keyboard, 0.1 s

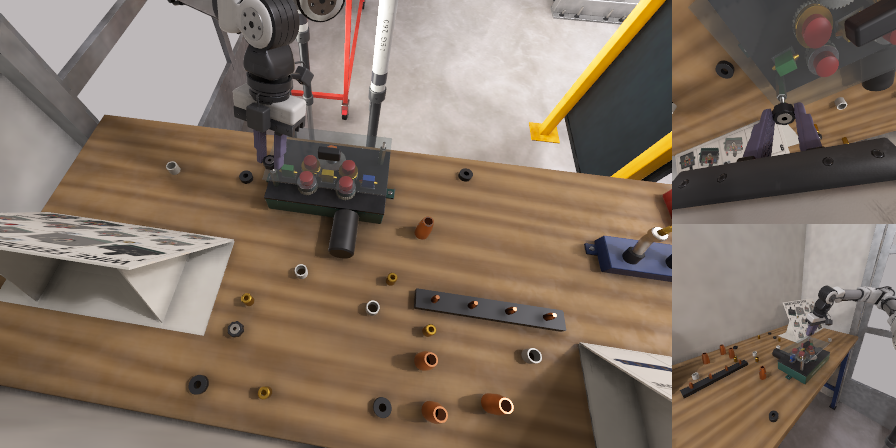R -123 474 373, -14 94 -32, 91 0 -41, 26. Base. Camera 609, 0 90 44, 100 0 0

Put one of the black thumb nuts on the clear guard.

> f2 x10
